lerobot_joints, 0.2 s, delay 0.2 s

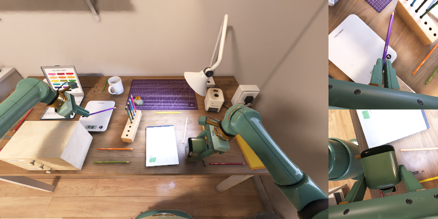R joints 20 30 -26 120 95 -122 -2, 375 -150 113, 1 38 -93, 100 -4 0, 66. L joints 42 52 -33 79 105 -91 -25, 534 374 126, 21 -37 -91, -87 -50 0, 6. Torso joints 344. Base. Head 0 50. Camera 141 1 626, 64 0 -77, 0 -100 0
{"right_j1.pos": 19.6, "right_j2.pos": 30.0, "right_j3.pos": -25.7, "right_j4.pos": 119.6, "right_j5.pos": 95.0, "right_j6.pos": -122.4, "right_j7.pos": -1.8, "right_grip.pos": 60, "left_j1.pos": 42.2, "left_j2.pos": 51.7, "left_j3.pos": -33.3, "left_j4.pos": 78.5, "left_j5.pos": 104.7, "left_j6.pos": -90.6, "left_j7.pos": -25.0, "left_grip.pos": 5, "t1.pos": 343.9, "forward.pos": 0.0, "left.pos": 0.0, "turn_left.pos": 0.0, "pan.pos": 0.1, "tilt.pos": 50.0}

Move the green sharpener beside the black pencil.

{"right_j1.pos": 20.2, "right_j2.pos": 27.2, "right_j3.pos": -27.6, "right_j4.pos": 116.9, "right_j5.pos": 91.8, "right_j6.pos": -121.4, "right_j7.pos": -3.3, "right_grip.pos": 51, "left_j1.pos": 42.2, "left_j2.pos": 51.7, "left_j3.pos": -33.2, "left_j4.pos": 78.6, "left_j5.pos": 104.7, "left_j6.pos": -90.5, "left_j7.pos": -24.9, "left_grip.pos": 0, "t1.pos": 344.0, "forward.pos": 0.1, "left.pos": 0.1, "turn_left.pos": 0.0, "pan.pos": 0.1, "tilt.pos": 50.0}
